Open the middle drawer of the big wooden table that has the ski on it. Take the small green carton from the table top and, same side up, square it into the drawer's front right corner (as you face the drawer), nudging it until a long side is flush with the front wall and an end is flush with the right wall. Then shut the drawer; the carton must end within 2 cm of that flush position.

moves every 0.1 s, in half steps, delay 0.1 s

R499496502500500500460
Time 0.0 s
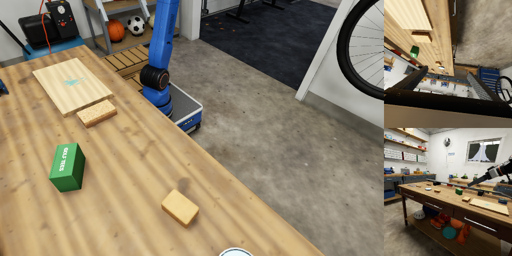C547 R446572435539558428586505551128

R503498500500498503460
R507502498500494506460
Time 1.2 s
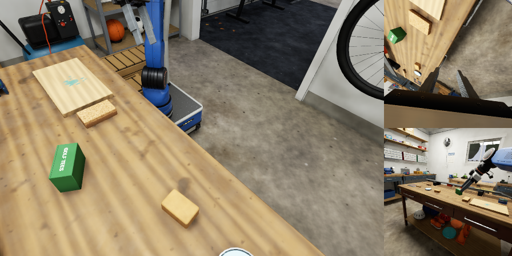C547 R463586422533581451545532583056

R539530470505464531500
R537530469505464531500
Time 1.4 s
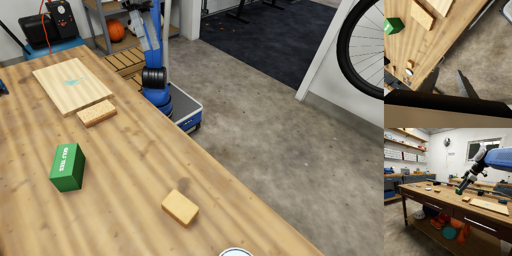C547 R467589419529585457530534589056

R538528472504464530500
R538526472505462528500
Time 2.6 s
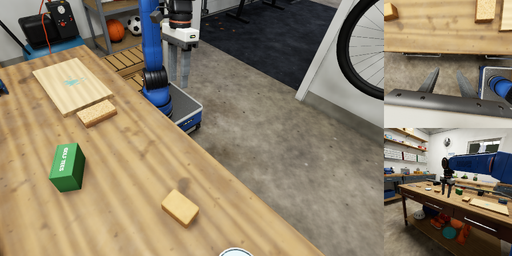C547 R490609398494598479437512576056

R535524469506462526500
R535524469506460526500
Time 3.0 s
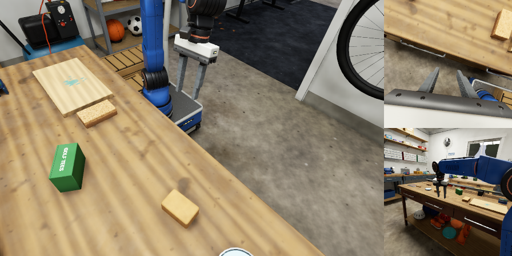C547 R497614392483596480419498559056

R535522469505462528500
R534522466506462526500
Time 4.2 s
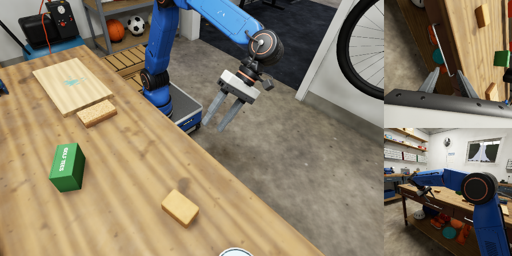C547 R519630369448577463423439480056

R537520463505462531500
R537520463505462531500
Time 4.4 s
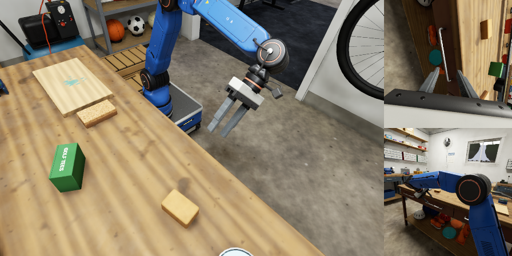C547 R523632365446572457434432469056

R523530459503468527500
R499542452503476521500
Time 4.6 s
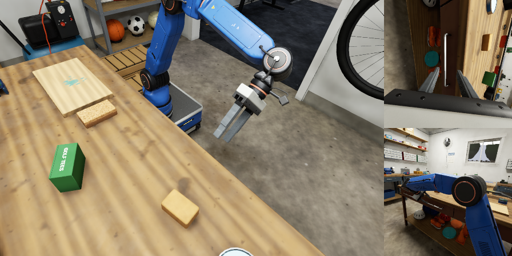C547 R526636361444567452445426460056

R484542457499484513500
R479532469
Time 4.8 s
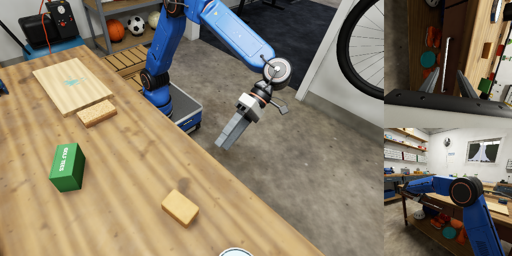C547 R525641356443565449452424457056

R483512486499498502500
R491502495
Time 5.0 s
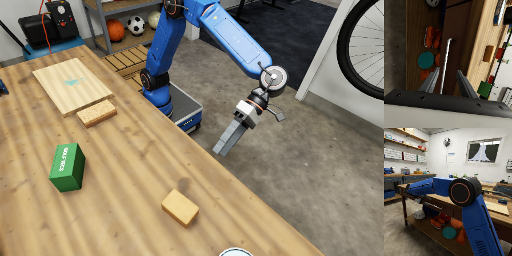C547 R523643354443564448453423457056

hold
R500496503
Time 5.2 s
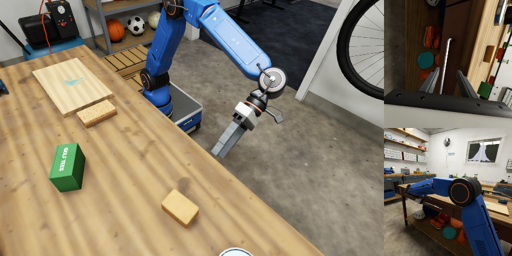C547 R523643354443564448453423456056

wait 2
R500494503
R500492506
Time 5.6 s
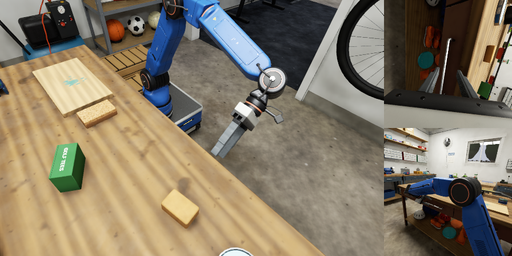C547 R522643354443564448453423456056

hold
hold
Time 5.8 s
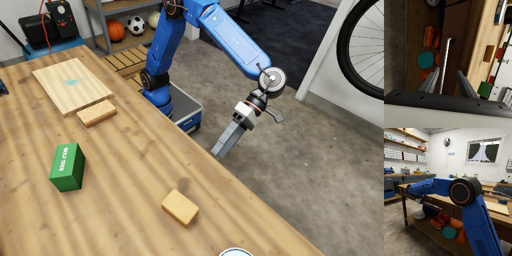C547 R523643354443564448453423457056

R500494503
hold
R499494502500500500480
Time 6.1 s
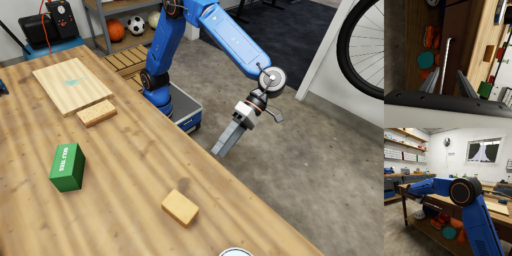C547 R522643354443564448453423456056

R496502502
R492510501
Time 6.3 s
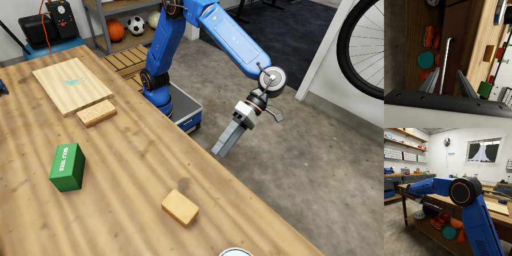C547 R522643354443564448453423456056

R482524500
R470536498498502499500
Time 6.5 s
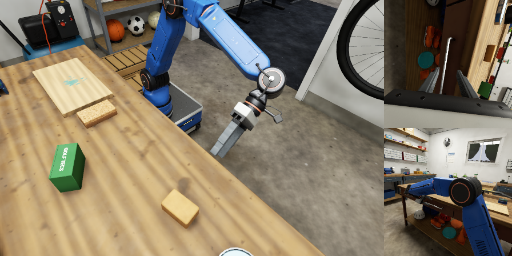C547 R521645354443564448453423456037

R465542491
R463540484
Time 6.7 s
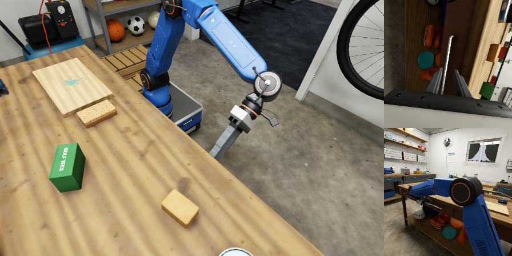C547 R518649353443564449452423457036

R472530484
R482518487
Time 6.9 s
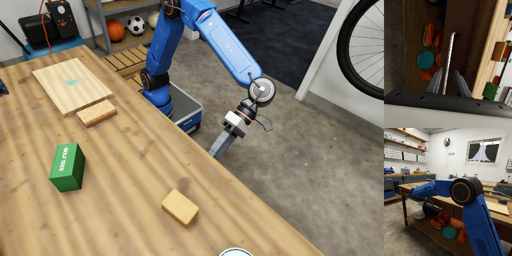C547 R514654351443564449452423457036

R492506493
hold
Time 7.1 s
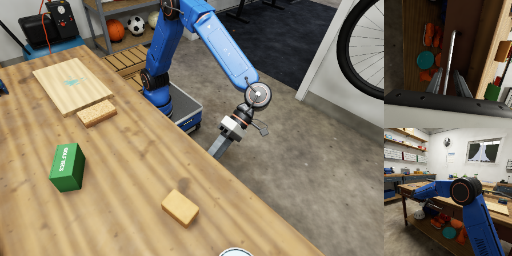C547 R513655350443564449452423457036

hold
R500496503500500500464
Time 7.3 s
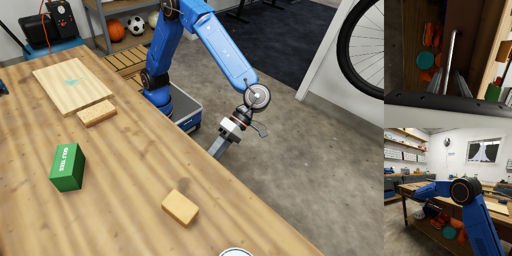C547 R513656350443564449452423457036

hold
hold
hold
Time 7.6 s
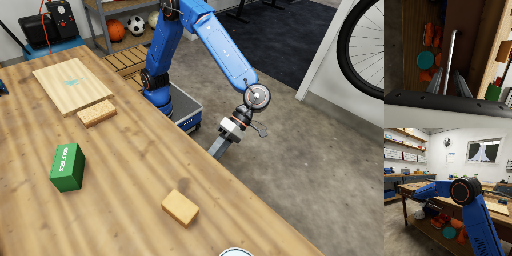C547 R513656350443564449452423457018

R499494502
hold
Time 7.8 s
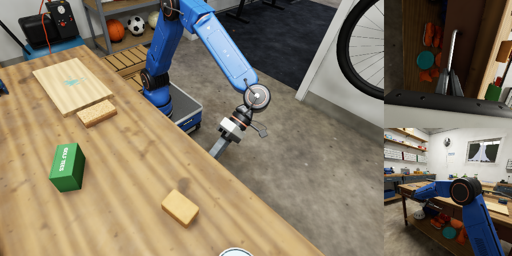C547 R513656350443564449452424457010

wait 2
R502494504
R506494508
R515494516
R530494529
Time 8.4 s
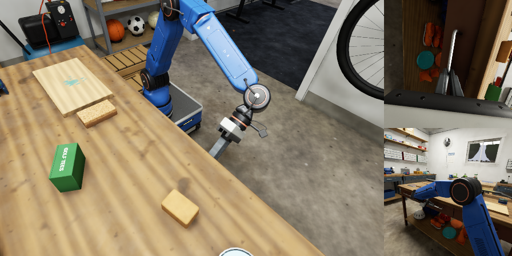C547 R513656350443564449452423457010

R546494542
R559494557
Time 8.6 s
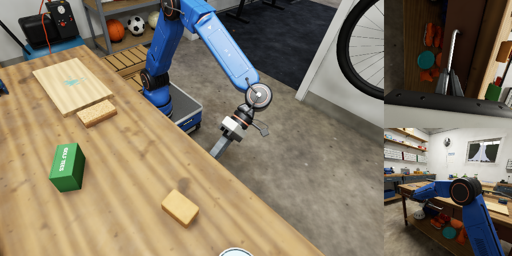C547 R515656352443564449452423457010

R570494566
R577494572
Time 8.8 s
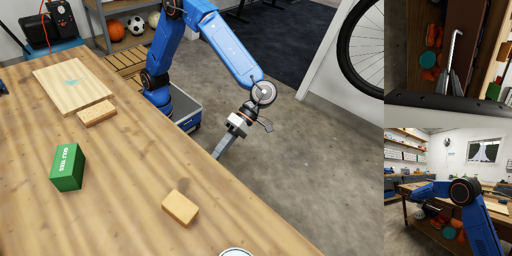C547 R521656357443564449452423457010

R582494576
R582494576
